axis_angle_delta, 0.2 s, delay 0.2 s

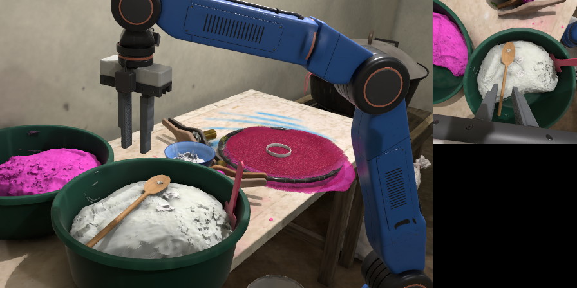R 724 418 256, 2 -1 -100, -97 -24 -1, 33. Camera 96 1012 656, 53 -74 -42, -79 -61 7

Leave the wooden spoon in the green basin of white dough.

position: -0.1 0.0 1.8; rotation: 0.65 0.76 0.10 1.0
